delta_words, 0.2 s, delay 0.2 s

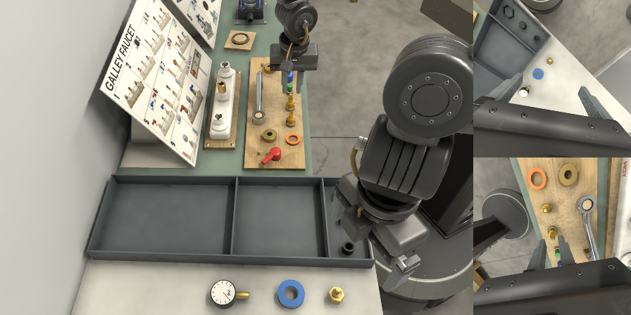R 96 674 754, 0 100 0, -100 0 7, 24. L 147 522 241, 0 100 0, 43 0 -90, 110. Camera 761, -5 78 62, 100 7 0

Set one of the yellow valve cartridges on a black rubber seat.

R left 1 down 20 tipaway 0 L right 0 tipaway 0
